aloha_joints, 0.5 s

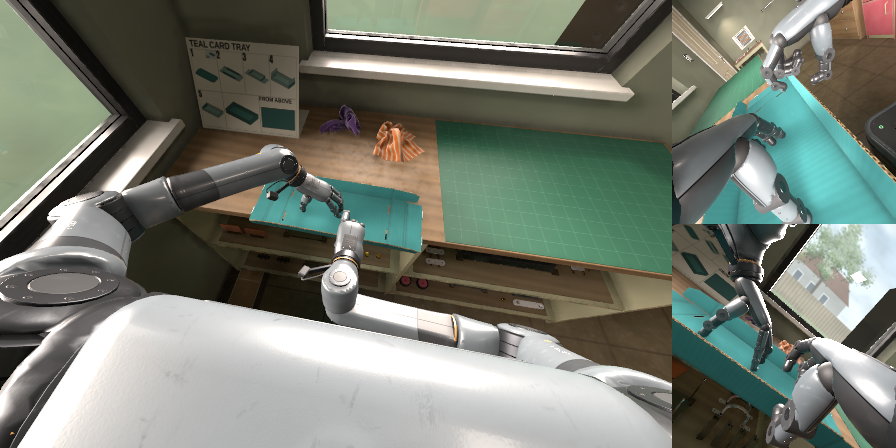R joints 18 25 -82 108 -46 -87 95, 414 28 850, 50 -3 -87, 86 -5 50, 29, tips 17 15 108, 27 77 109, 6 44 75, -13 40 67. L joints 35 55 -53 102 92 -54 -51, 500 129 816, -1 -3 -100, -5 100 -3, 96, tips 17 11 122, 29 -106 123, 6 -107 124, -18 -107 121. Torso joints 686. Base. Head 10 60. Camera 111 9 1424, 49 9 -86, 17 -98 0
[0.606, 0.968, -0.919, 1.779, 1.601, -0.947, -0.897, 1.00, 0.017, 0.011, 0.122, 0.029, -0.106, 0.123, 0.006, -0.107, 0.124, -0.018, -0.107, 0.121, 0.312, 0.440, -1.433, 1.878, -0.811, -1.522, 1.652, 0.30, 0.017, 0.015, 0.108, 0.027, 0.077, 0.109, 0.006, 0.044, 0.075, -0.013, 0.040, 0.067, 0.686, 0.000, 0.000, 0.000, 0.175, 1.048]

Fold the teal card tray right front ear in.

[0.607, 0.942, -0.942, 1.726, 1.604, -0.968, -0.931, 0.89, 0.014, 0.008, 0.122, 0.029, -0.106, 0.123, 0.006, -0.094, 0.127, -0.018, -0.107, 0.121, 0.308, 0.503, -1.402, 1.957, -0.771, -1.500, 1.610, 0.53, 0.017, -0.002, 0.123, 0.028, 0.094, 0.125, 0.006, 0.044, 0.075, -0.013, 0.040, 0.067, 0.684, 0.000, 0.000, 0.000, 0.172, 1.046]
